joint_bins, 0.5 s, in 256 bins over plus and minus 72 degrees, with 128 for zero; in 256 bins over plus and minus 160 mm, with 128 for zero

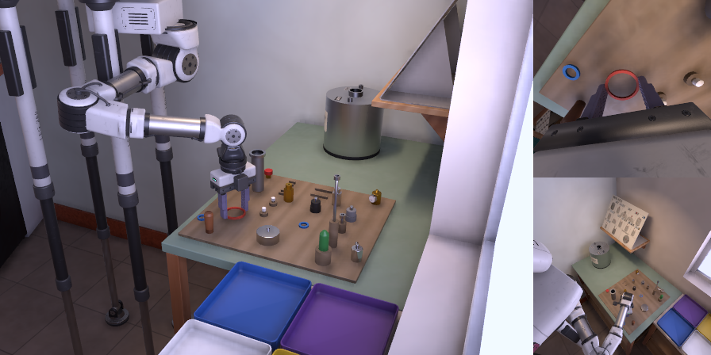R joints 117 86 -105 133 -103 82 -118, 457 -257 28, 0 0 -100, 69 72 0, 55. Torso joints 665. Base. Camera 736 -1438 741, -14 88 -46, 99 16 0

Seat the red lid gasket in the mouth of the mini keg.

104 130 146 130 142 139 152 102 129 128 128 128
